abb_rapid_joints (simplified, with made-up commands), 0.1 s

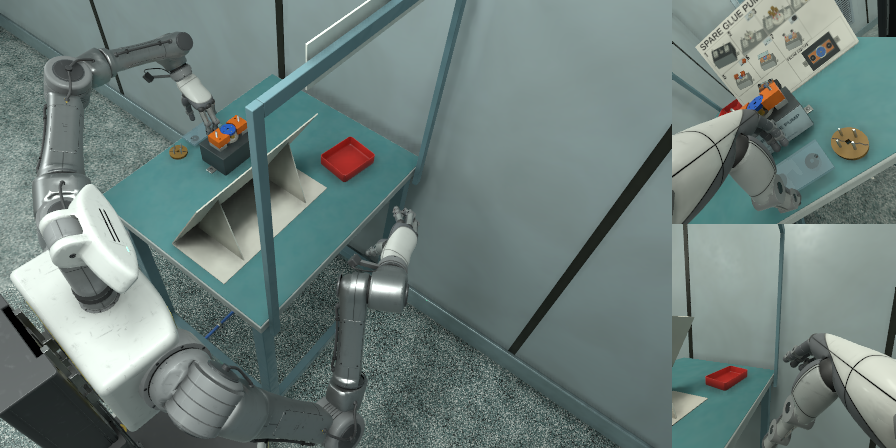R joints 27 24 -3 129 38 -74 41, 644 -168 165, 34 63 -70, 89 2 45, 104, tips 9 -10 133, 25 112 135, 7 113 135, -11 113 131. L joints 81 79 -93 64 146 -77 -93, 612 532 52, 0 0 -100, -12 99 0, 66, tips 12 -10 134, 25 -92 135, 7 -92 135, -11 -43 71. Torso joints 640. Base. Camera -19 -591 1220, 45 39 -80, 70 -71 5
T_ROB_R: MoveAbsJ [26.8,23.6,-2.6,129.3,38.3,-73.7,41.0], v10, fine, tool0;
T_ROB_R: g_MoveTo 103.7;
T_ROB_R: Set_thumb [8.8,-10.0,133.1];
T_ROB_R: Set_index [24.9,112.3,134.9];
T_ROB_R: Set_middle [6.5,112.7,135.3];
T_ROB_R: Set_ring [-11.4,113.1,131.3];
T_ROB_L: MoveAbsJ [80.7,79.0,-92.8,64.3,146.3,-76.8,-93.0], v10, fine, tool0;
T_ROB_L: g_MoveTo 66.2;
T_ROB_L: Set_thumb [11.9,-9.6,133.8];
T_ROB_L: Set_index [25.4,-91.9,135.2];
T_ROB_L: Set_middle [7.0,-91.9,135.5];
T_ROB_L: Set_ring [-10.6,-43.2,71.1];
Set_torso [639.8];
Set_base [0.0,0.0,0.0];

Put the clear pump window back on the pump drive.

T_ROB_R: Set_thumb [8.8,-9.9,133.1];
T_ROB_R: Set_index [24.9,112.2,134.9];
T_ROB_R: Set_ring [-11.4,113.0,131.4];
T_ROB_L: MoveAbsJ [78.3,78.1,-92.1,63.9,146.2,-75.2,-94.2], v150, fine, tool0;
T_ROB_L: g_MoveTo 66.5;
T_ROB_L: Set_thumb [12.2,-8.9,133.8];
T_ROB_L: Set_index [25.4,-92.1,135.3];
T_ROB_L: Set_middle [7.0,-92.7,135.5];
T_ROB_L: Set_ring [-10.6,-44.0,70.6];
